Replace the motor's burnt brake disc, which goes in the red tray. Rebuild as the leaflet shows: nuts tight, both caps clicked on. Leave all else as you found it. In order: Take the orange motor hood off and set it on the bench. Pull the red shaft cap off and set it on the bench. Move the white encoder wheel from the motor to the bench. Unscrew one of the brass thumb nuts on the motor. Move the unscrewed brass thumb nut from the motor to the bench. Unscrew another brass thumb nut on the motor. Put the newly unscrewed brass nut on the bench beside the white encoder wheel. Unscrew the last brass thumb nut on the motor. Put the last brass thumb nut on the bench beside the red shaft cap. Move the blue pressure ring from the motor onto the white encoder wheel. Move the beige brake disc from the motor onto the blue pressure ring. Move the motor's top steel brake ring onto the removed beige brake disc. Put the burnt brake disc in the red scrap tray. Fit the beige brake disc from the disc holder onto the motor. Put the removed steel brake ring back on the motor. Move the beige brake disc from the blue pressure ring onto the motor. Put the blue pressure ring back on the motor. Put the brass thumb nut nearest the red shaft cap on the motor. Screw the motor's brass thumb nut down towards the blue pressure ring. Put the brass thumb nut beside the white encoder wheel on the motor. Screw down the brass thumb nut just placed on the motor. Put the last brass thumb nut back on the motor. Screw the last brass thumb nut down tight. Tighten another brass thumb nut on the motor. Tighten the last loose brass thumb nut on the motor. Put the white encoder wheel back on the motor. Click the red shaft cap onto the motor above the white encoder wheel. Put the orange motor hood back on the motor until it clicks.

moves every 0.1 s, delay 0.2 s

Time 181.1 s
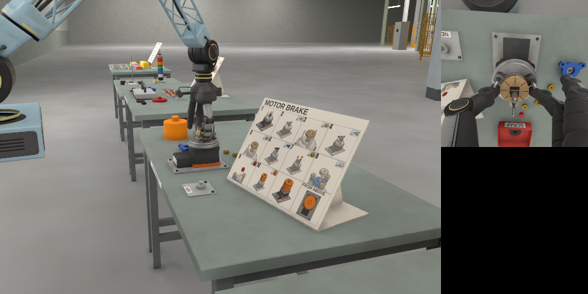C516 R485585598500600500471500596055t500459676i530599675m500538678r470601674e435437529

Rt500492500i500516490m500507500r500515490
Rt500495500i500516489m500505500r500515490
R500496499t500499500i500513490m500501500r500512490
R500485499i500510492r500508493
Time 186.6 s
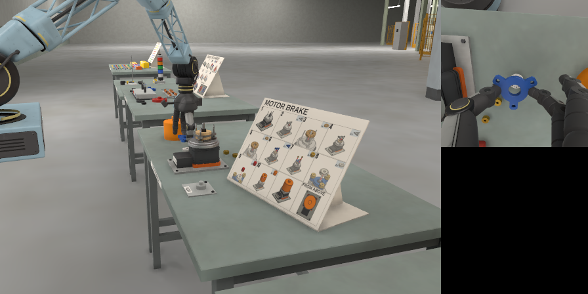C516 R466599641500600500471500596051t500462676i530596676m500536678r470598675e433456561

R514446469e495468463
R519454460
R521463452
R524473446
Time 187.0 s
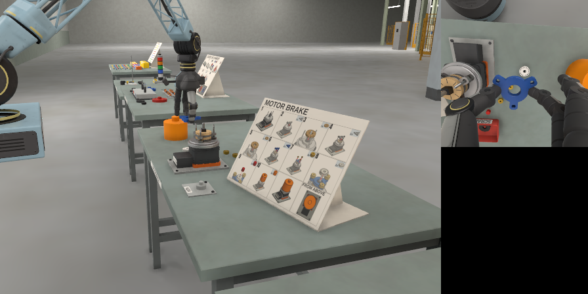C516 R470577631500600500471500596051t500462676i530595677m500536678r470594676e429442548

R525483444
R524496447
R521505455
R515511470
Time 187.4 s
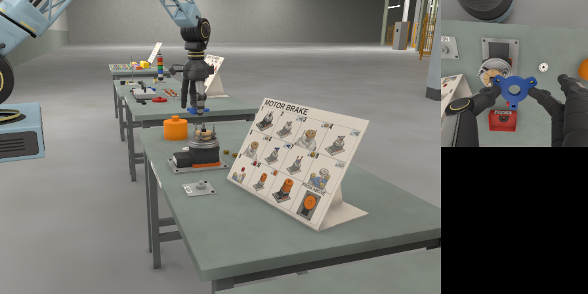C516 R479567609500600500471500596051t500462676i530595677m500536678r470594676e427432532

R509512482
R503508493
R501503497
hold
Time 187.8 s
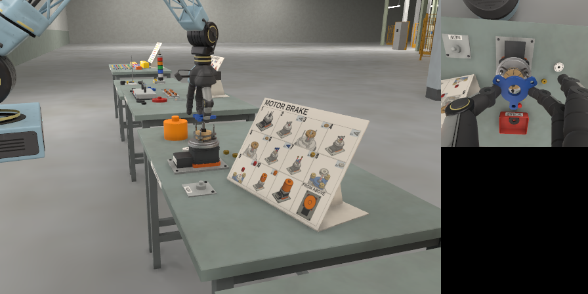C516 R485571598500600500471500596051t500462676i530594677m500536678r470594676e429431525

hold
R500506500
R500513500
R500518499
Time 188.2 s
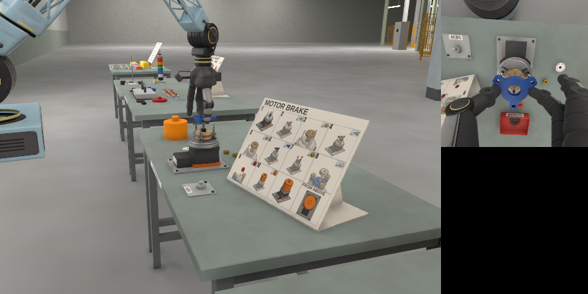C516 R485572598500600500471500596051t500462676i530594677m500536678r470594676e430431525

R500518499
R499516499
R500514499
R500509500
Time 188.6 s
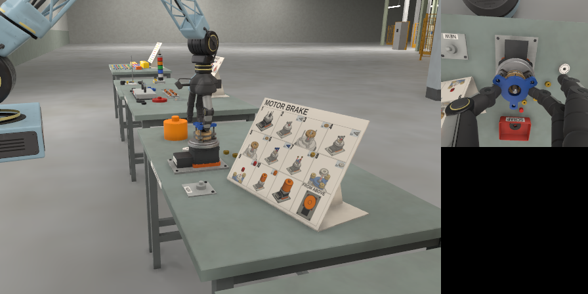C516 R485579598500600500471500596051t500462676i530594677m500536678r470594676e432434527

hold
hold
hold
hold
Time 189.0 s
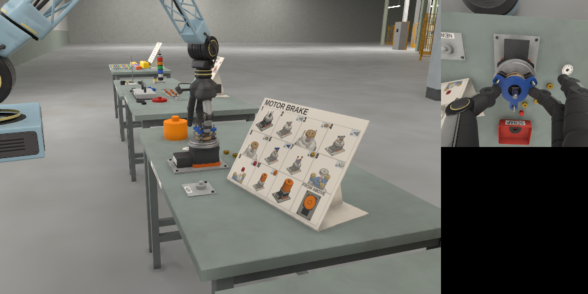C516 R485582598500600500471500596051t500462676i530594677m500537678r470594676e434436528

Rt500515497m500477494
Rt500505499m500492499
Rt500499500m500500501
Rm500501500
Rt500499500
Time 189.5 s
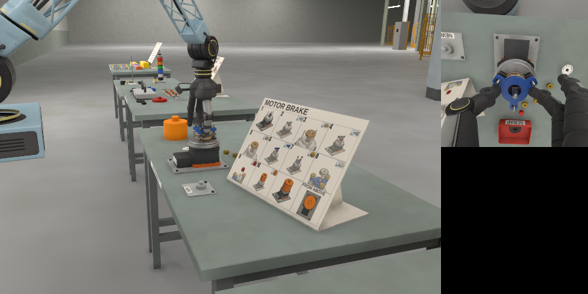C516 R485582598500600500471500596052t500461676i530594677m500537678r470594676e434435528

Rt500499500m500500499
Rt500497500i500502499m500502499r500502499
Rt500493500i500511494m500506500r500511495
Ri500517491m500506500r500520489
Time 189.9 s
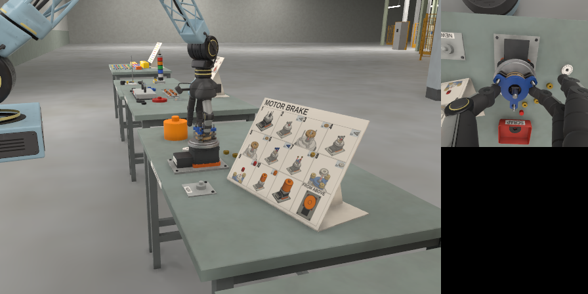C516 R485582598500600500471500596056t500460676i530594677m500539678r470594676e434435528

Ri500517490m500504500
Rt500498500i500516489m500501500r500515490
R499492500i500514490r500512491
R499479500i500511492r500510493
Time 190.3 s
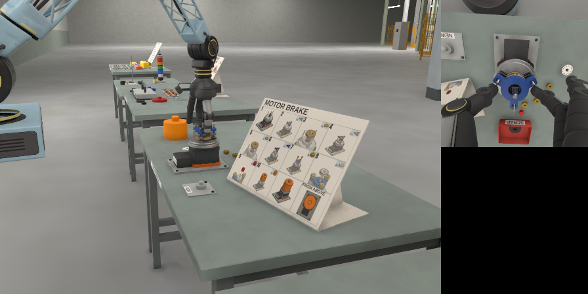C516 R485582598500600500471500596067t500454676i530609669m500545678r470611667e434435528

R500470500r500506495
R500472499
R500481499r500501499
R500491499i500502498r500504496
